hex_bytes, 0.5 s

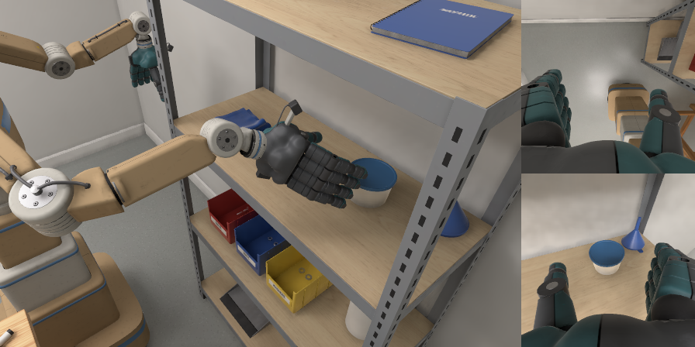R 157 544 684, 88 41 24, 26 0 -96, 156, tips 0 -97 180, 43 94 183, 14 94 183, -14 94 183, -43 94 183. L -449 767 1457, 0 100 0, 61 0 -79, 156, tips 0 97 180, 43 -93 183, 14 -93 183, -14 -93 183, -43 -93 183. Camera 1718, 0 65 76, 100 0 0

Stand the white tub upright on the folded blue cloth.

5F98038E18008008000008008008008008008008008008008008008008008008008007FCA37800800800000800800800800800800800800800800800800800800800
